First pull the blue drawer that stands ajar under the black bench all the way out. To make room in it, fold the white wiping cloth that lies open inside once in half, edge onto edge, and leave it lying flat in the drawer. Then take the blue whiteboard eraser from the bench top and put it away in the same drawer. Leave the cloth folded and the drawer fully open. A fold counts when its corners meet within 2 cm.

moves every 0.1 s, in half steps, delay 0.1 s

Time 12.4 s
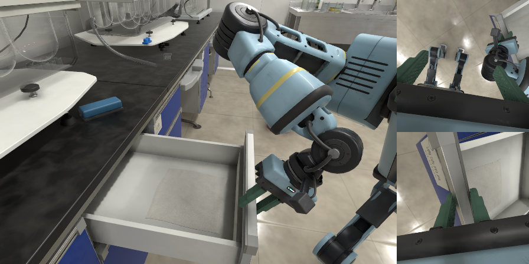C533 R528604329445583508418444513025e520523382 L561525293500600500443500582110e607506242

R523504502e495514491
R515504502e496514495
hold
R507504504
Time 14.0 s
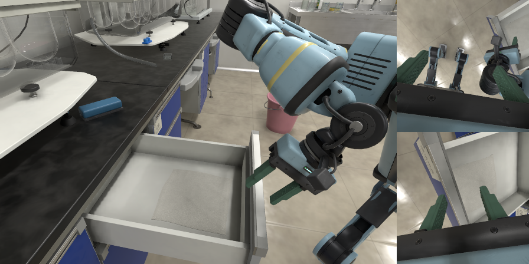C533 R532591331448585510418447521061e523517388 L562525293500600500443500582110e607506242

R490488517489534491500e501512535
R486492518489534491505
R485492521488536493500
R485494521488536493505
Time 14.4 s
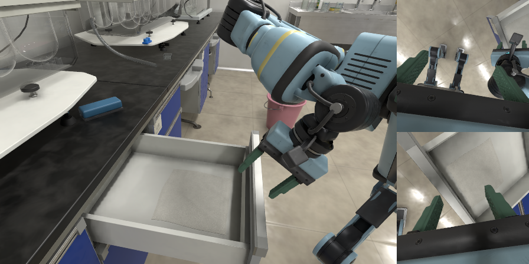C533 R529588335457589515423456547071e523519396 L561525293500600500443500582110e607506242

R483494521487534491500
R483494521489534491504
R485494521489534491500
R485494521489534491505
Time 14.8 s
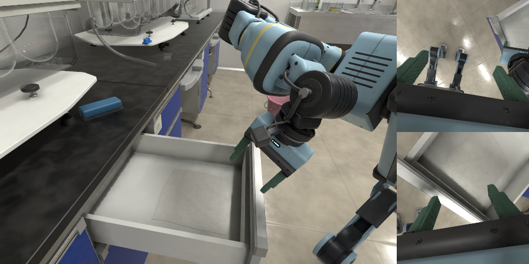C533 R526587340468593517436466569080e525521404 L561525293500600500443500582110e607506242

R485494521488536493500
R485494521488536493505e508520535
R484494519487534491500e508524535
R484494519489534491504
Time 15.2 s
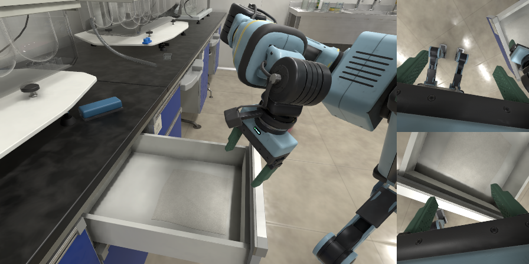C533 R522586344478596515455476586090e527525412 L561525293500600500443500582110e607506242

R484494519489534491500
R484494519488534493505
R484494519488534493500
R484494519489534491505
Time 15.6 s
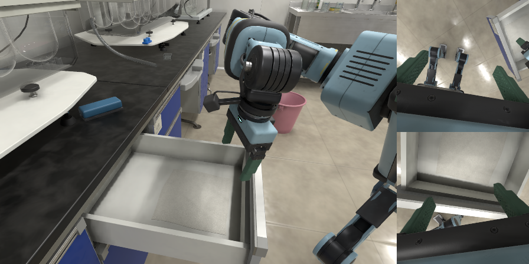C533 R519584348488599511478486596099e529528419 L561525293500600500443500582110e607506242

R484494519489534491500
R484492519487534491504
R484492517488534493500
R484494517490532492500
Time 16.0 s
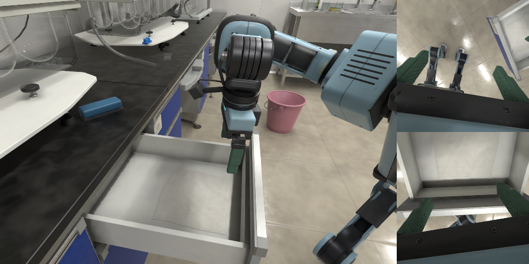C533 R516583352496600504502496600108e533532425 L561525293500600500443500582110e607506242

R489496511492524494500
R492496508495516495500
R495498504498508499500
hold
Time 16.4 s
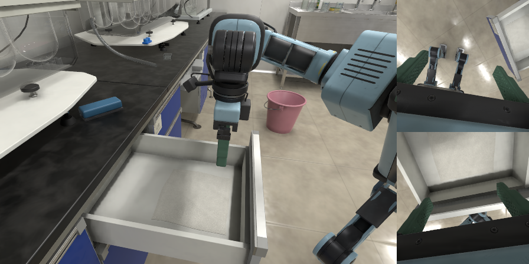C533 R513582354500600500516500599108e534534428 L561525293500600500443500582110e607506242

R502500499
hold
R498502501500500500494
R484512496
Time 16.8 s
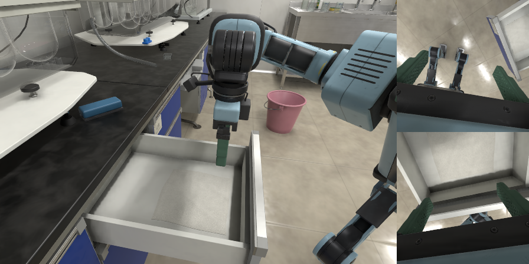C533 R514582354500600500516500599108e534534428 L561525293500600500443500582110e607506242

R466526489500502500481
R445542482e480504474
R430556478500502500479e473508462
R419564477500502500500
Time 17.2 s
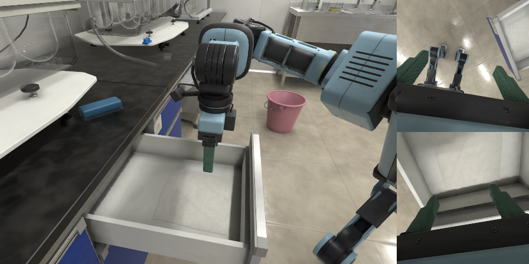C533 R503591350500600500517500599072e530534423 L561525293500600500443500582110e607506242

R416564475500502500478
R416564475498502501500
R416566475498502501478
R421572476501504502500
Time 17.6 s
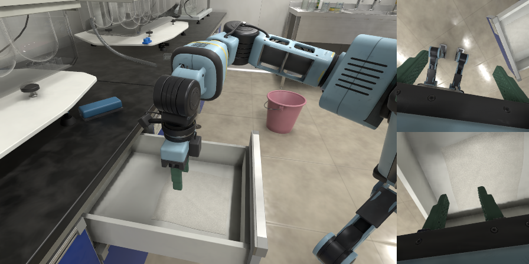C533 R485605345501600500519500598036e524535411 L561525293500600500443500582110e607506242

R427578476501504502492
R445584482
R461588488e485542461
R480574495
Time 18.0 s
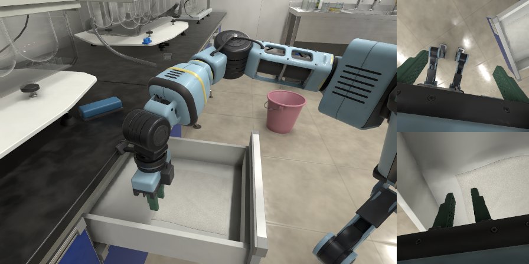C533 R473623342501600501520499598028e518542398 L561525293500600500443500582110e607506242

R493554498
R499536498
R500528500
R500516500
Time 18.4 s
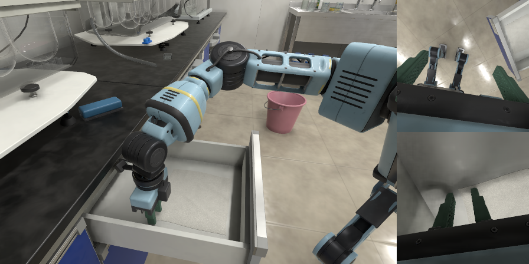C533 R472632342500600501520499598028e517546396 L561525293500600500443500582110e607506242

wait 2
R500502500
hold
R500506500
R500510500
hold
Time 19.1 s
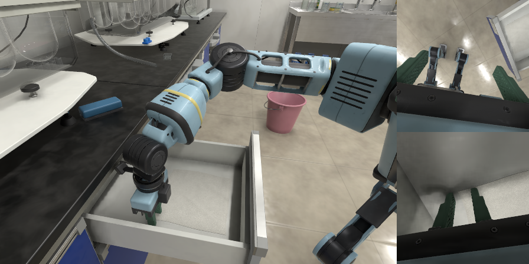C533 R472632341500600501520499598028e517546396 L562525293500600500443500582110e607506242

hold
R501508504498500501497
R502506508
R503506512499500498491
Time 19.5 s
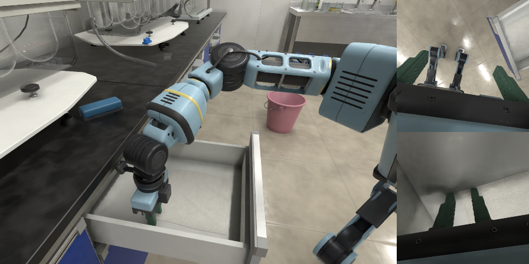C533 R472632342499600500520500598025e518546397 L562525293500600500443500582110e607506242

R501506512499500498486
R501506510
R502506508500500500495
R503506510
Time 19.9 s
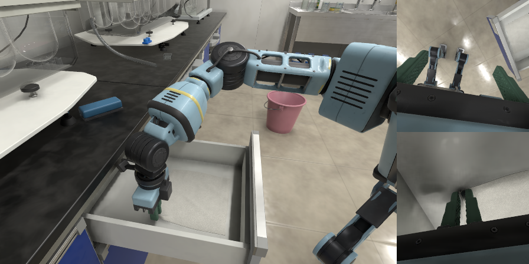C533 R472632344500600500520500598003e518546398 L562525293500600500443500582110e607506242

R502506508500500500504
hold
hold
R501506504499500498495
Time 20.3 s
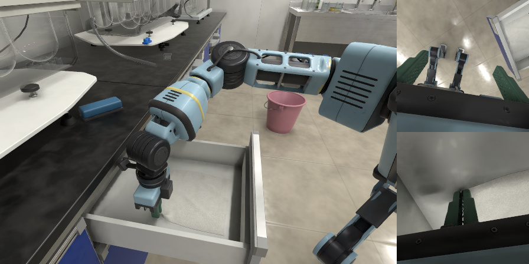C533 R473632344499600500520500598004e518546399 L562525293500600500443500582110e607506242

hold
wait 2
R503504503
R512494513
R524478527
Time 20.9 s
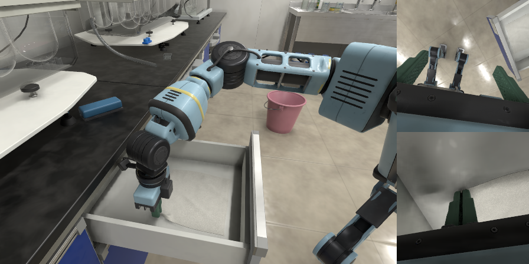C533 R473632345500600500520500598002e519546401 L561525293500600500443500582110e607506242

R535460536
R543450544
R547450551502500499500
R547458558
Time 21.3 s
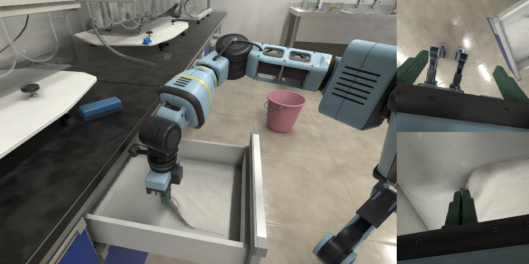C533 R481624353500600500520500598002e525541415 L561525293500600500443500582110e607506242

R541478567
R531498576
R512512582
R493520581
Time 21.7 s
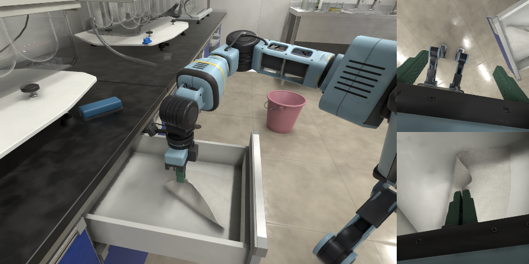C533 R489620368500600500520500598002e534544430 L561525293500600500443500582110e607506242

R479526574
R472530566
R477530552
R483526538
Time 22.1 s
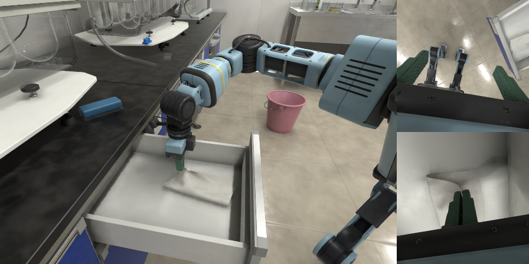C533 R485626384500600500520500598002e538547435 L561525293500600500443500582110e607506242

R491514519
R498506507
hold
hold
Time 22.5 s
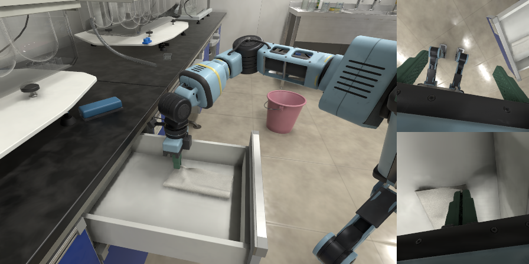C533 R483628387500600501520499598002e538548435 L561525293500600500443500582110e607506242

hold
R501506504
R500512508
R500516508
R499516504498500501510
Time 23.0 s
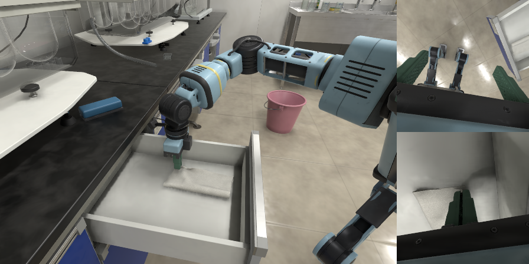C533 R483630388500600501520499598002e538548435 L561525293500600500443500582110e607506242

R499510504
R502502508500500500522
hold
R501496502
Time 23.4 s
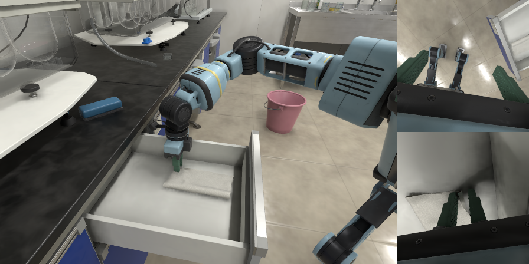C533 R483632390500600500520500598024e539548436 L561525293500600500443500582110e607506242

R500480500
R502460499500500500505
R510436491
R521420484499500498511
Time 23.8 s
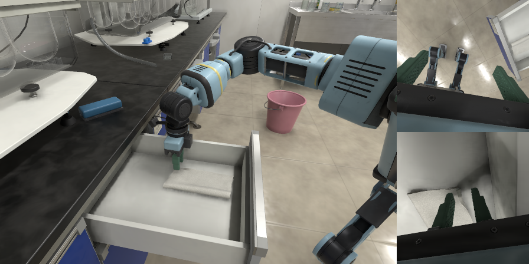C533 R484626390500600500520500598029e541548438 L561525293500600500443500582110e607506242

R538416471501498496500
R553422459500498494510
R560426453498498494500
R562428452498498492511
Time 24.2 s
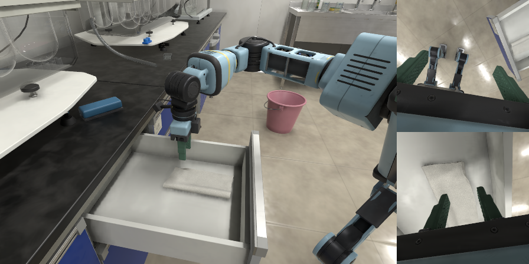C533 R492608382502600500519500598050e543548440 L561525293500600500443500582110e607506242

R562428452500496492500
R562430452500496492509
R560432453
R554436456498498494505e483480484
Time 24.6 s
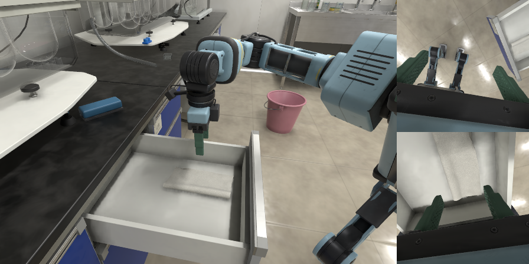C533 R505593372507600499517500599070e542544438 L561525293500600500443500582110e607506242

R542450466500498494500e483484484
R530468475500498494500
R515484488
R505494496
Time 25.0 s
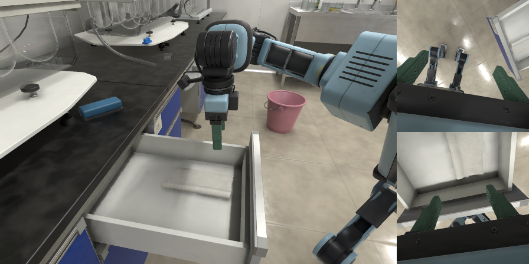C533 R514583365510599499516499599075e539541436 L561525293500600500443500582110e607506242

hold
hold
R487486506499496502500
R471470514498490507500
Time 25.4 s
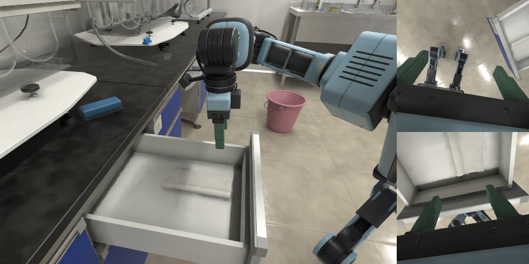C533 R513582366510600499515500599075e539541436 L561525293500600500443500582110e607506242

R452450523497482511500
R440438529495478514500
R428436534494474516500
R419442539495472518500
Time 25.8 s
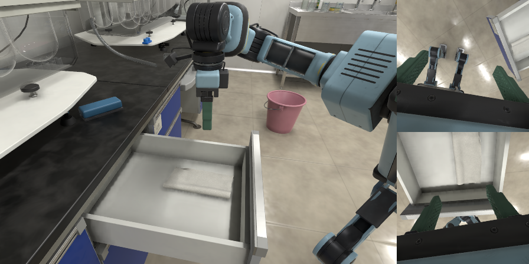C533 R500570372500600496499504600075e540539436 L561525293500600500443500582110e607506242

R412454541495470518500
R408466542495470520500
R404480545495470520500
R403490545495470520500
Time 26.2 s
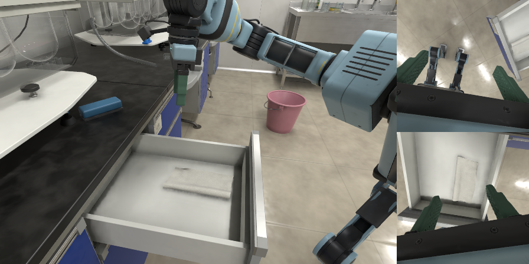C533 R481561381488599491476506597075e539537435 L561525293500600500443500582110e607506242

R401496546495470520500
R400500544495470520500
R400502544495470520500
R400502544495472520500e478496473
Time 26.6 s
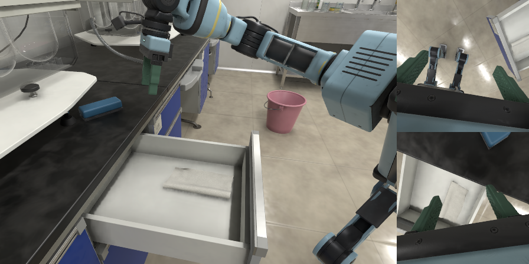C533 R459561391478596483454505589075e537535432 L561525293500600500443500582110e607506242

R402500543493472521500e476490465
R409502539495474520500e472486458
R428498532497480518500
R451500520497486511500
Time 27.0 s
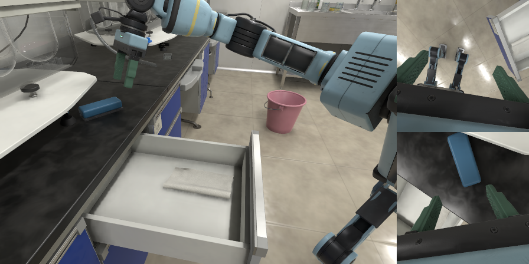C533 R441561400470592475437501578075e531532423 L561525293500600500443500582110e607506242

R474500509
hold
R498500501501500502500
hold
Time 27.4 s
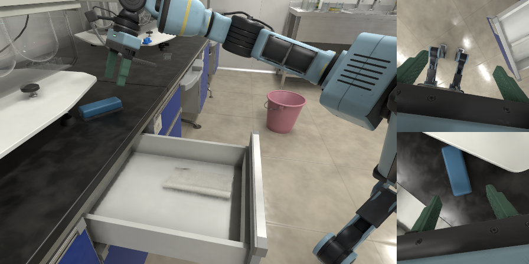C533 R438560401469591473435500576075e529531420 L561525293500600500443500582110e607506242

R499502498500500500496
R495514491
R489526484500496500495
R486538479500494500500
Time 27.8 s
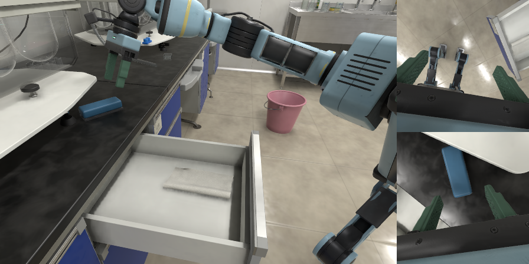C533 R437563399469591473434500575066e528532419 L561525293500600500443500582110e607506242

R483544476500494500500
R484542479
R488536485
R489530489
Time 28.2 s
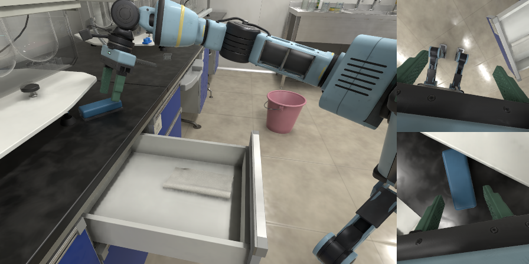C533 R434571395470591472432500573066e526534416 L561525293500600500443500582110e607506242

R489530491
R491528490
R492526492
hold
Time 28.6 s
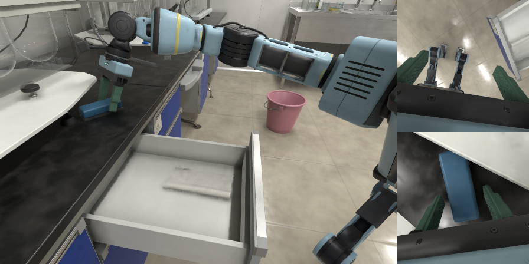C533 R431578393470591472432500573066e525537414 L561525293500600500443500582110e607506242

R498504499
hold
R502500499500500500460
R500500500500500500460
R500500500500500500460
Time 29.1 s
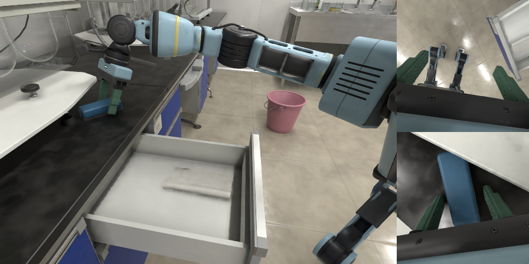C533 R431579393470591472432500573058e524537413 L561525293500600500443500582110e607506242

R500500500500500500460
R500500500500500500490
R500500500500500500490
R504494499500500500490
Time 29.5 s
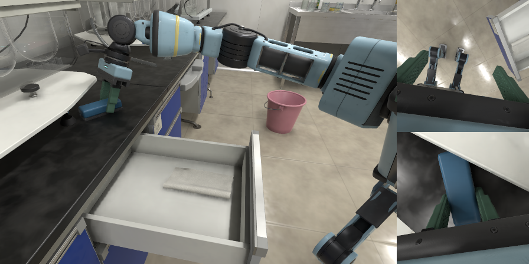C533 R431579393470591472432500573042e524537413 L561525293500600500443500582110e607506242

R512482499
R528476496
R546478496
R556476493
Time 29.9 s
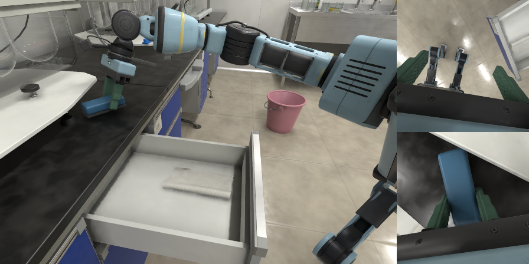C533 R437575392470591472432500574042e529536421 L561525293500600500443500582110e607506242

R558464492
R550458493
R536460494502500499500
R522472496
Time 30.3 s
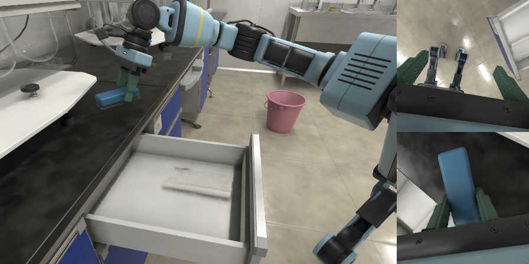C533 R447567390469591472432500574042e535537430 L561525293500600500443500582110e607506242

R510486497
hold
hold
R509500487500506500500
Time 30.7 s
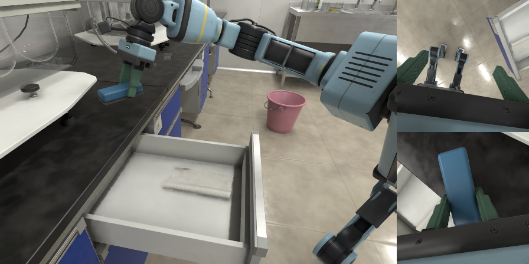C533 R449565390470591473432500574042e535537430 L561525293500600500443500582110e607506242

R522500473500514500500
R534500458500524500500
R545500444499532498500
R550500434499536498500
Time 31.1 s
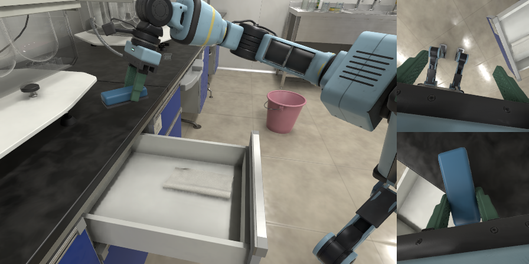C533 R455565381466591478445500584042e537538433 L561525293500600500443500582110e607506242

R552498432500536500500
R552500432502536499500e491494488
R552500432500538500500e484492479
R554500431499538498500
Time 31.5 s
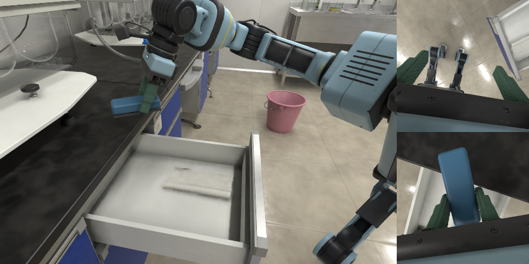C533 R467565366461591488470499595042e535536431 L561525293500600500443500582110e607506242

R554500433499538498500
R552502434500538500500
R549506437500538500500
R545514444500538500500
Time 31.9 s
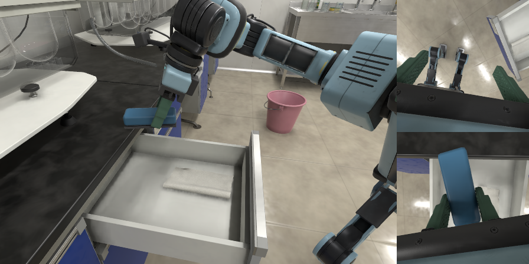C533 R478566352459591500498500600042e531530422 L561525293500600500443500582110e607506242

R539528452499536498500
R533556460500524500500e480502464
R526580466500510500500e481522476
R515598479e487530489
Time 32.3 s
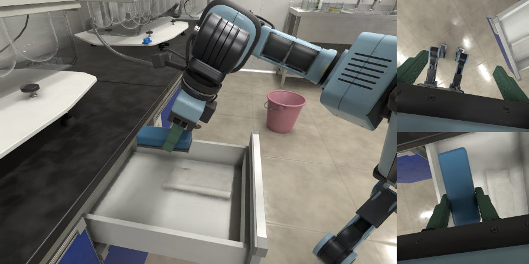C533 R486577343460591507516499599042e526530414 L561525293500600500443500582110e607506242

R504604491
R499608498
R498606501
R498606501
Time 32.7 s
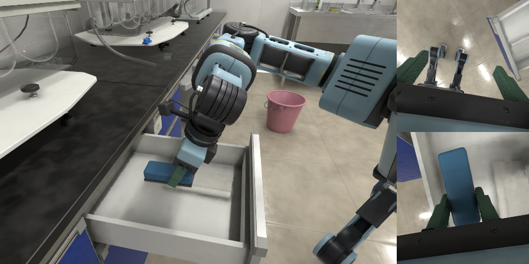C533 R486600342460591507516499599042e524536413 L561525293500600500443500582110e607506242

R498606499e490536486
R499600498e489536484
R500588500499502502500e489530484
R500568500e492526488
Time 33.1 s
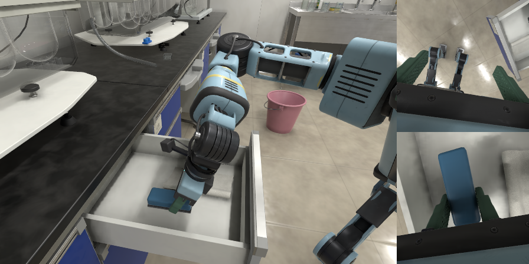C533 R486622342460591507516500599042e522543409 L561525293500600500443500582110e607507242

R498544501500500500500
R498530501
R500530500
R499518498
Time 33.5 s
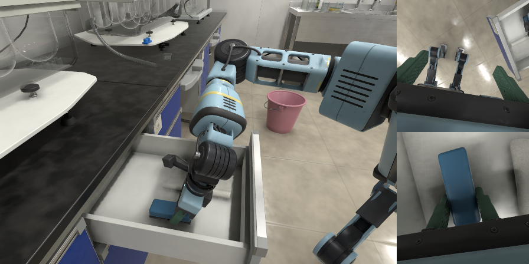C533 R486630342460591507516500599042e521547407 L561525293500600500443500582110e607506242

hold
hold
R501500502
hold
hold
